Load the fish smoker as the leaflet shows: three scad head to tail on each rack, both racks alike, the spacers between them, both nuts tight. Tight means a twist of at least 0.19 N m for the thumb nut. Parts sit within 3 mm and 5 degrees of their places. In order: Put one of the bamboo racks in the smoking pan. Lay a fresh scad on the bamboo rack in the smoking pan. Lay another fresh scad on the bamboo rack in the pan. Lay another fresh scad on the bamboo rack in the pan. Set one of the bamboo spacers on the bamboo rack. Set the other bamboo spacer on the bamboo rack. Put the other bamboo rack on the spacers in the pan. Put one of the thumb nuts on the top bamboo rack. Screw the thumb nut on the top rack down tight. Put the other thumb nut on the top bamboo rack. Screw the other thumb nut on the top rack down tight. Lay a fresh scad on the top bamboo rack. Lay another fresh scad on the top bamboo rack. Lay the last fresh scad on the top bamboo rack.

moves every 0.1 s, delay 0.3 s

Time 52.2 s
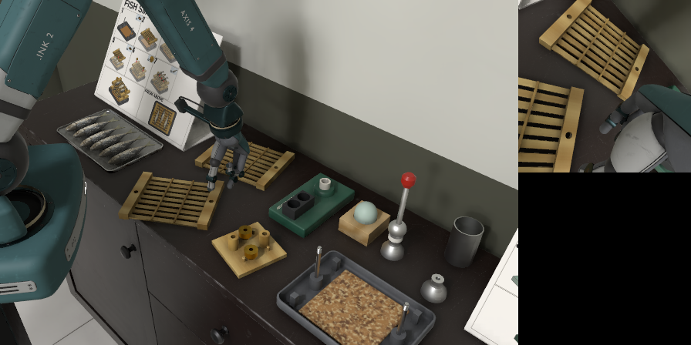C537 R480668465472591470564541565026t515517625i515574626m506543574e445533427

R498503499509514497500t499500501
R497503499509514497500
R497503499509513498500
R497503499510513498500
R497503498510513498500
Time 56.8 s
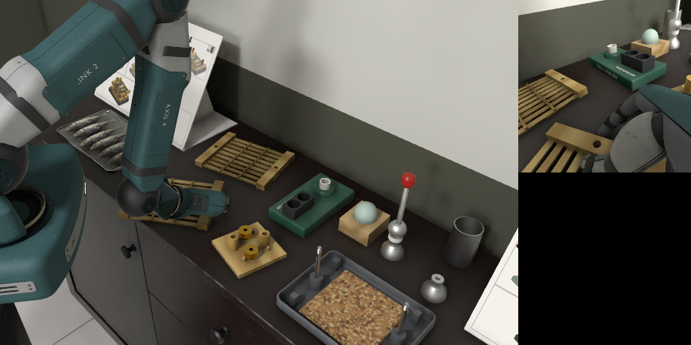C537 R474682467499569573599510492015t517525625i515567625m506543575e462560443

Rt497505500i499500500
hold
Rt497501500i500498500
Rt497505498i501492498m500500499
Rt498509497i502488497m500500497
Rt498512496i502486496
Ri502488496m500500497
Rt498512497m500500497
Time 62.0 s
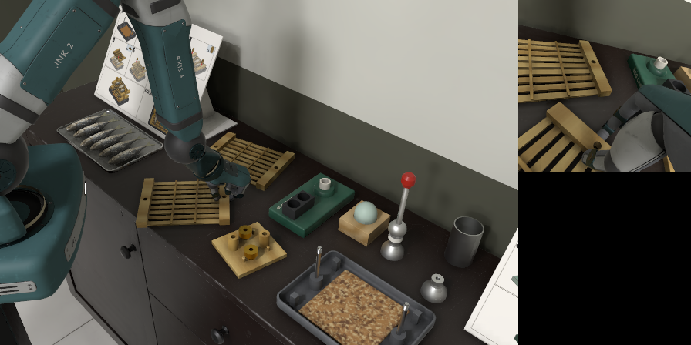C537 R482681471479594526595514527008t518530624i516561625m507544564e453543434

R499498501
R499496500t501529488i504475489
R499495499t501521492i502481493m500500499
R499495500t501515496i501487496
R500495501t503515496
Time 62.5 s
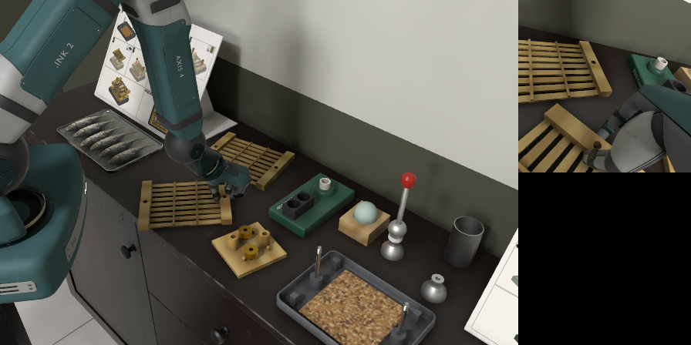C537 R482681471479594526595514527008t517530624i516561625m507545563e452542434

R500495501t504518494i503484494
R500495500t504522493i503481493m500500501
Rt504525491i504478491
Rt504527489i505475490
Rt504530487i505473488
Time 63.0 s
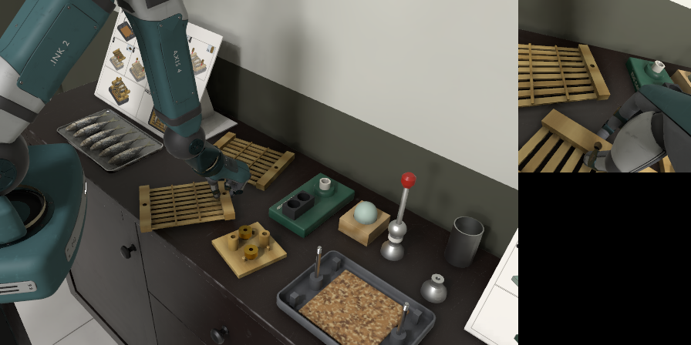C537 R481678471479594526595514527009t517530624i516562625m507545562e451540432

Rt504531487i505472487
R500498500i506471487
R502491498500502501500
R504483495501504501500
R505478491502505501500
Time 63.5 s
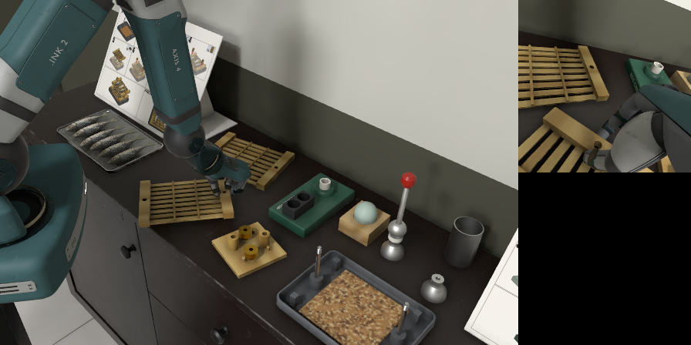C537 R482678471479594526595514527008t517531624i516562626m507545563e450540432

R507477489501505501500
R510478487501505500500
R512480485501506500500
R514481483500506501500
R516482481500506501500
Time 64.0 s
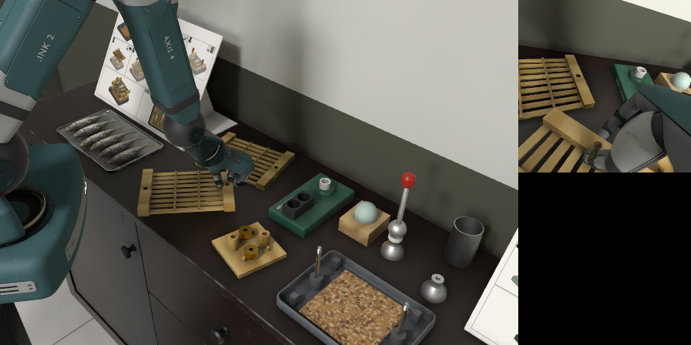C537 R485668467480594529597514519008t517531624i515561625m507545563e445531423

R517483479500507500500
R517485478500507500500
R518488476500508500500
R519490474500508500500t505531487
R521490473500508500500
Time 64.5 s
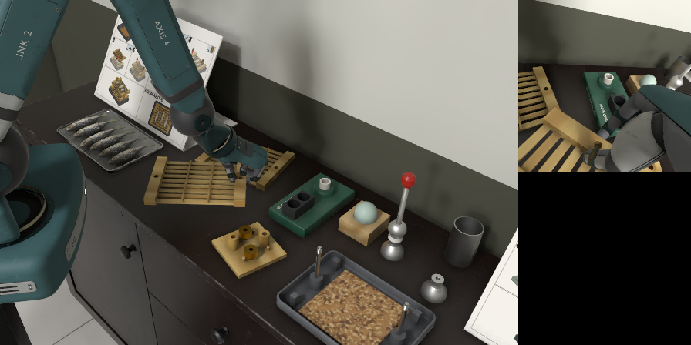C537 R493658457484593532599514507008t517531624i515561625m507545563e441526414

R522491473500509501500
R522493472500509500500
R521494471500508500500
R521495471500508500500
R521497471500508500500
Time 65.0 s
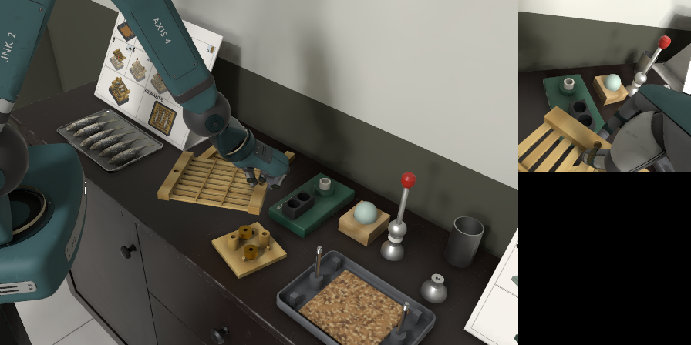C537 R504652444490593535598515490008t519531624i515561625m507545563e441524407

R522498471500508500500
R523498470500508500500
R523499470500508500500
R523500470500508500500
R523500470500508500500
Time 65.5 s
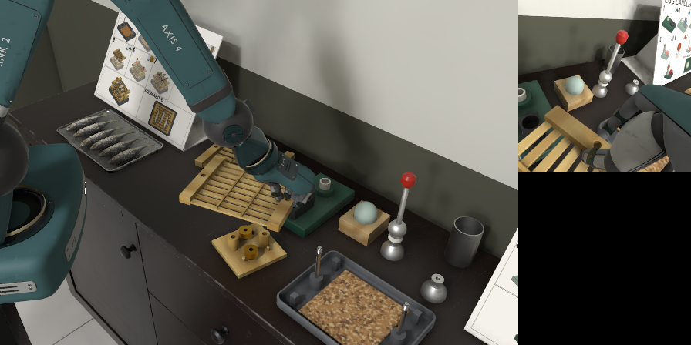C537 R516650429496593536596514475008t519531624i515561625m507545563e444525401

R522500470500508500500
R521500471500507500500
R521499472500507500500
R521500472500507500500
R521500473500506499500
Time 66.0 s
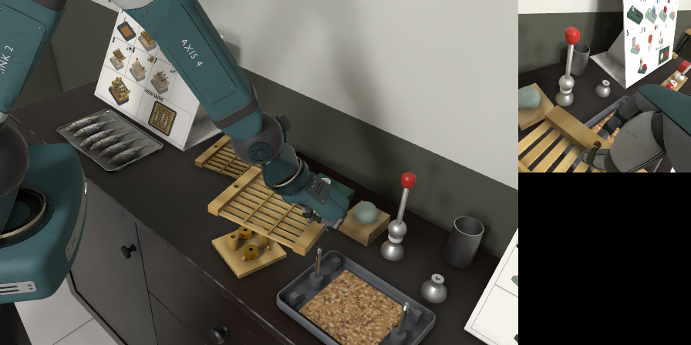C537 R529650414501593537591515461008t519531624i515561625m507545563e450528396

R520500475500506500500
R519500475500506500500
R519501475500505499500
R519501475500505499500
R518501476500505500500t502531487
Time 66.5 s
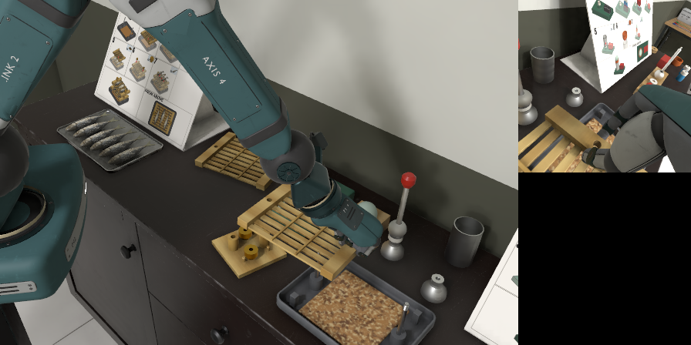C537 R541651400505593537586515450008t519531624i515561625m507545563e456531391

R518501477500505500500
R517501478500504500500
R516501478500504500500
R515502480500504499500
R513502482500504499500
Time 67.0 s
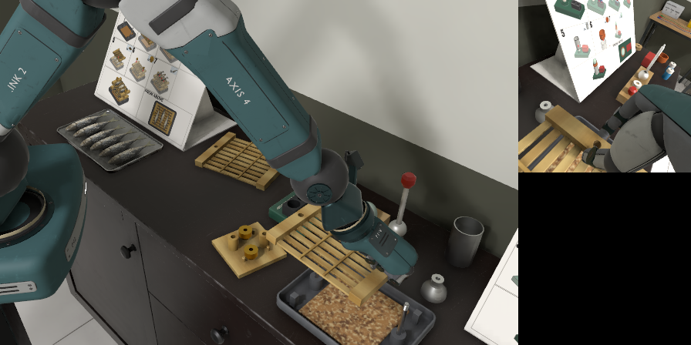C537 R552651387509593536581515443008t519531624i515561625m507545563e462536387

R508500489
R502500497
hold
hold
R500501500500499500500t501531487
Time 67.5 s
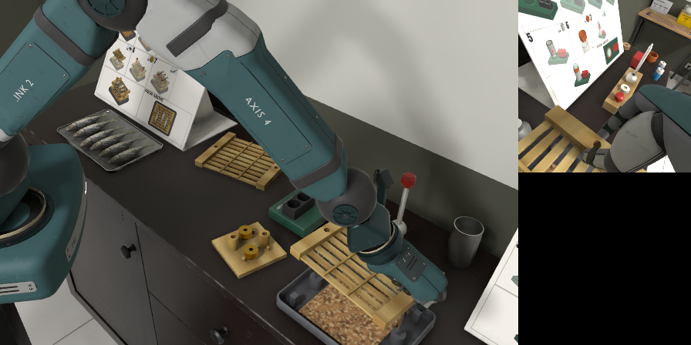C537 R558652379512593536578514439008t519531624i515561625m507545563e465539384

R500502501499498501500
R500502502499498501500
R499502502499498501500
R499502501499497501500
R499503501498497501500
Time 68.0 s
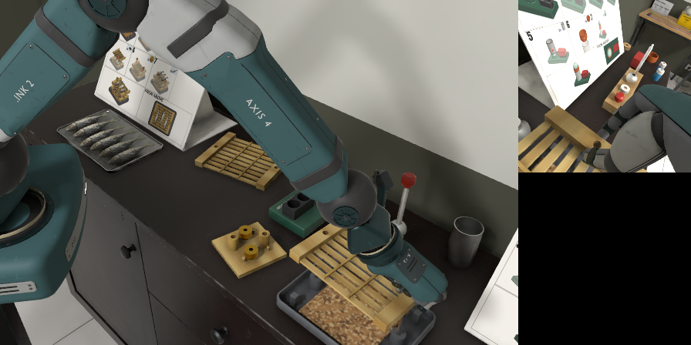C537 R558653379511593535579514440008t519531624i515561625m507545563e465540384

R500503502499497501500
R500502502499498501500
hold
hold
R500500501
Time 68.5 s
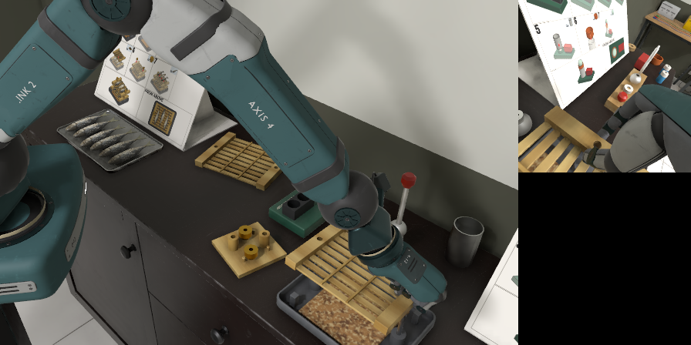C537 R558655379507594533581513443008t519531624i515561625m507545563e466540384

R500501501
R500501501501501499500
hold
hold
R501500500
hold
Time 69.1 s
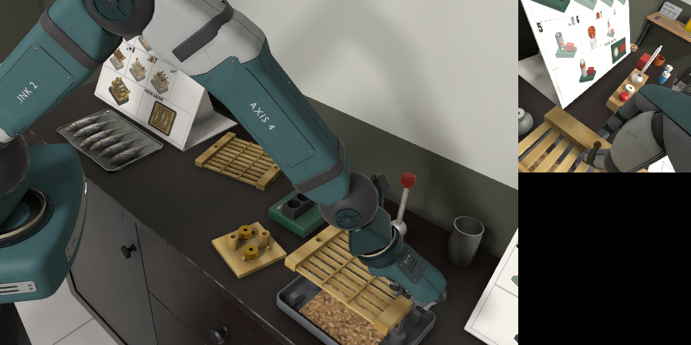C537 R558655380508594533581513443008t519531624i515561625m507545563e466540384

R501501501501501500500
hold
hold
R500500501
hold
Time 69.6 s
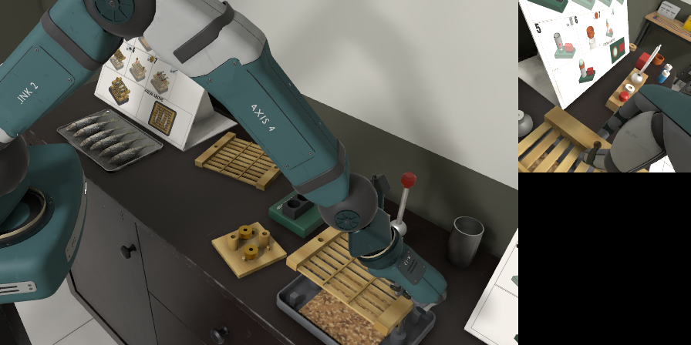C537 R558655380509594534581513442008t519531624i515561625m507545563e467541384

hold
R500500500
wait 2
R500500501
hold
R500501501
R500502500
R500503500
hold
R499502501
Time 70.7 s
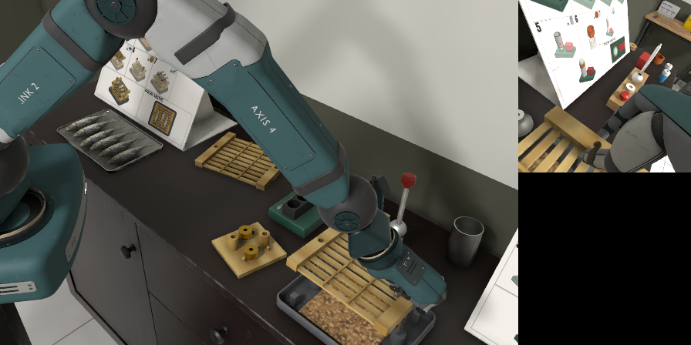C537 R558656380509594534581513442008t519531624i515561625m507545563e467541384

R499502500
R500502500
hold
R500501501
hold
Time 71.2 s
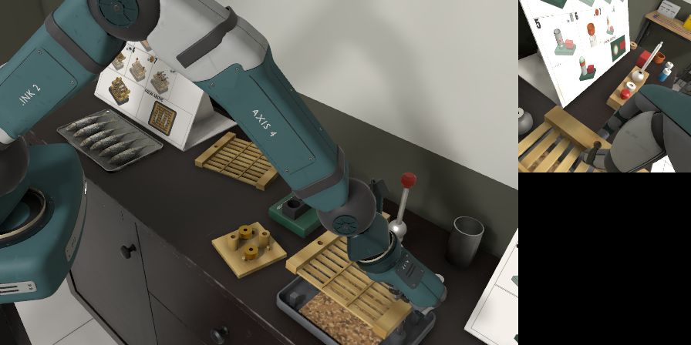C537 R558658380509594534581513442008t519531624i515561625m507545563e468542384

R500500500
hold
Rt501530487
R500502501
R500505501
R500507500
R500508500500500499500
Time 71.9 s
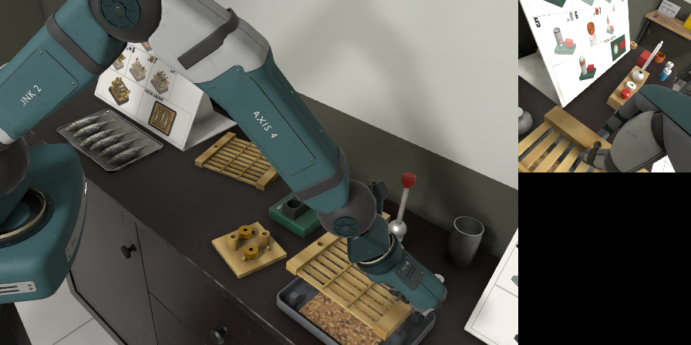C537 R558658380509594534581513442008t518531624i515561625m507545563e468542384

R500508500
R500508500
R500508500
R500509499
R500509499
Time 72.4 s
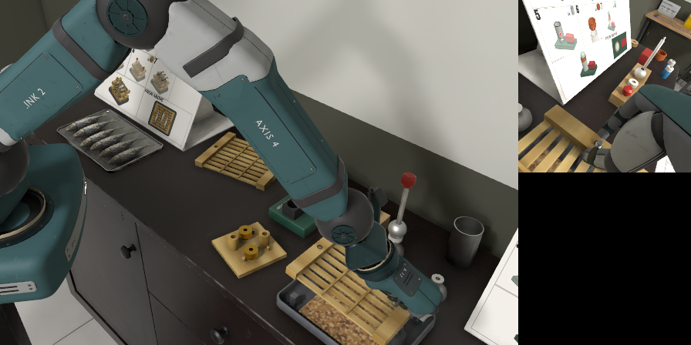C537 R558662380509594534581513442007t519532624i515562626m507545563e470545384

R500509500
R500509500
R500509500500500499500
R500508499
R500508499
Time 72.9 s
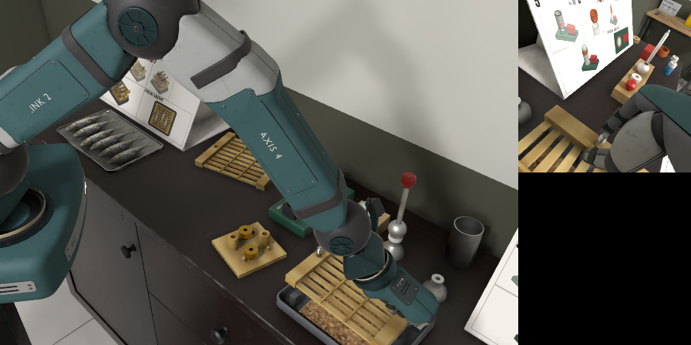C537 R558667380510594534581513442007t518532624i515562626m507545563e472548383

R500508500
R501507500
R500506500
R500505500
R500504499
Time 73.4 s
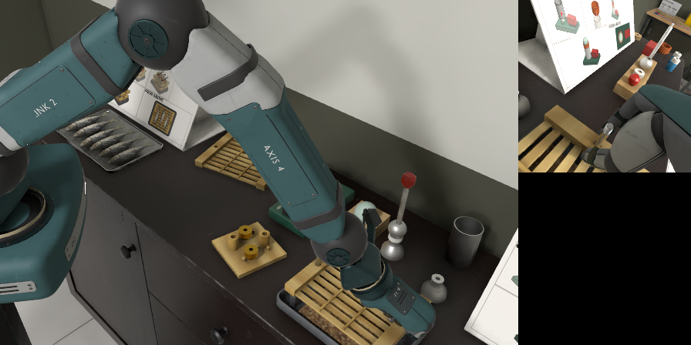C537 R558672380510594534581512442007t519532624i515562626m507545563e475550383

hold
R500501500
hold
Rt499526489i505473488
Rt499519493i504479492
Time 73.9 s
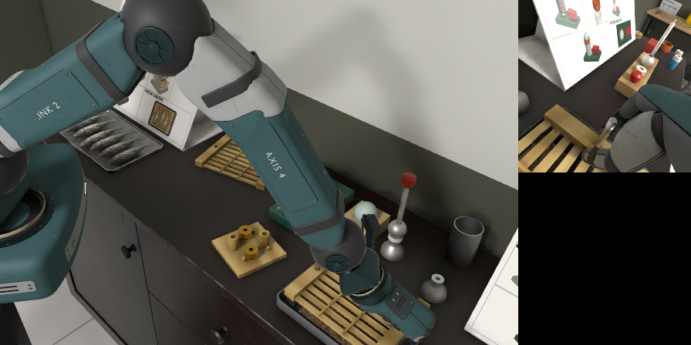C537 R558674379511594534581512442008t519531624i516562626m507545563e475551383

Rt498515495i503484494
Rt497512497i501487496
Rt497510497i501490497
Rt497509498i501492498
Rt498508498i501493498
Rt498507498i501494498
Rm499499501
Rt498505499i500496499m500499501
Rt499502500i500498500m500500501
Rt500499500i500501500m500501499
Rt500497500i500503500m500501499
Rt500495500i500505500
Rt498490500i500510500m500500502
Rt497490500i500507500m500497505
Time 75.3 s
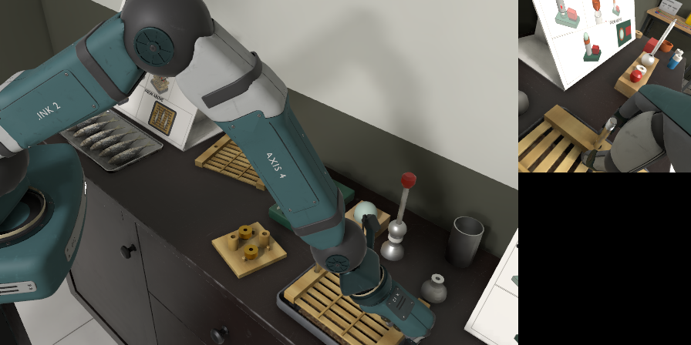C537 R558674379510594534581512442011t518528625i515564626m507545563e475551383

Rt497491500m500499506
Rm500498508
Rt499502500m499500506
Rt500504500m499500505
hold
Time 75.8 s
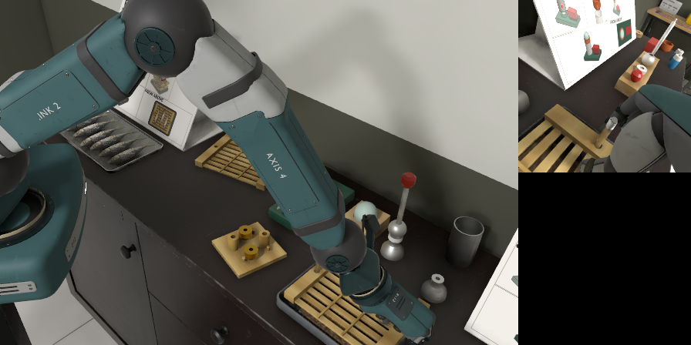C537 R558674379510594534581512442026t515517625i515573626m507544568e475551383

hold
Rt500501500
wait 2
R500490500
R499480500
R497474500
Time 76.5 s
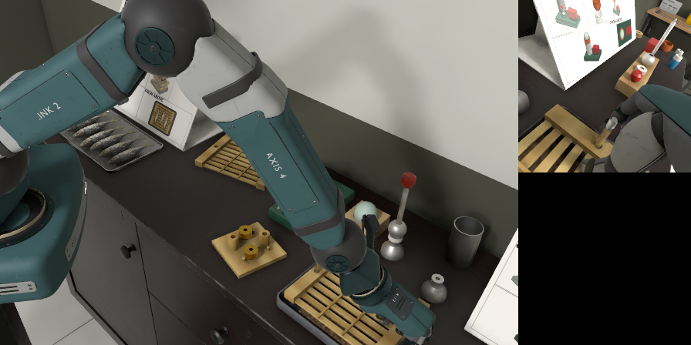C537 R558674379510594534581512442023t515521625i515573626m506543574e475551383

R497471500
R496471501
R495471501
R495473501
R497478501
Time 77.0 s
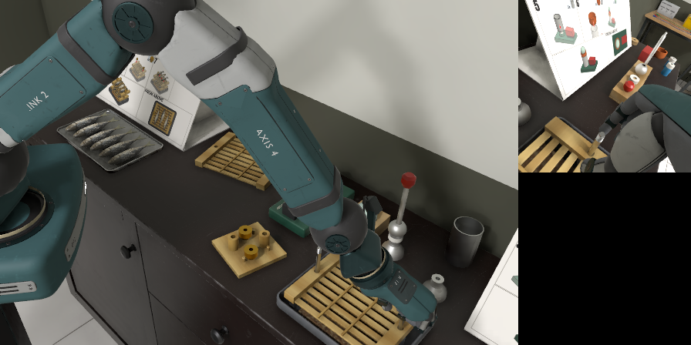C537 R557662379511594534581512442022t515521625i515573626m506543574e468542384

R499487501
hold
hold
hold
Rt502502500i501499500m500500498
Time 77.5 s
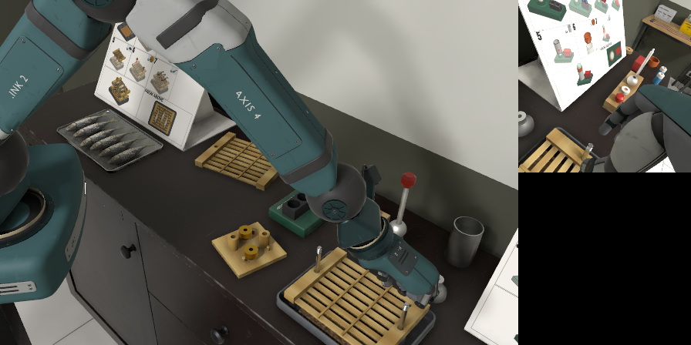C537 R555651380511594534581512442022t515521625i515573626m506543574e462537384

Ri501498500
hold
Ri501498500m500500498
Rt501501500i501498500
hold
Ri501498500m500500498
Rt501501501i501498500
Ri501498500
Rt501501501i501498500
Rt501503500i501498500m500499499
Rt501504500i501498500
R498500501t501504500i501498500
R490500510499497501500t501504500i501498500m499499499
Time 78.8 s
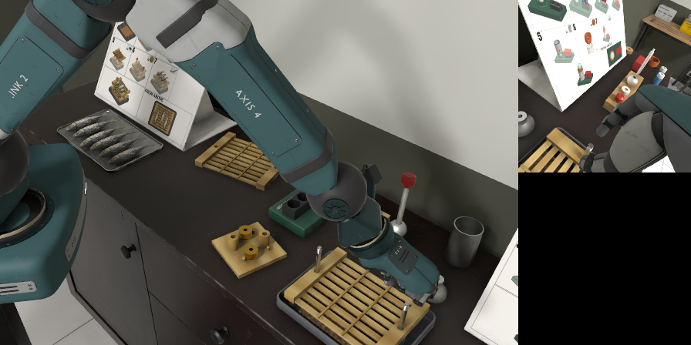C537 R555651380510594534581512442016t518524626i519567626m506543569e462537384

R481499519498493503500t501504500i501497500
R476498525498491504500t501504500
R474499527498491504500t501504499i501497499m500500499
R474499529498491505500t501504499i500497499
R473500531498490505500t501504499i501497499
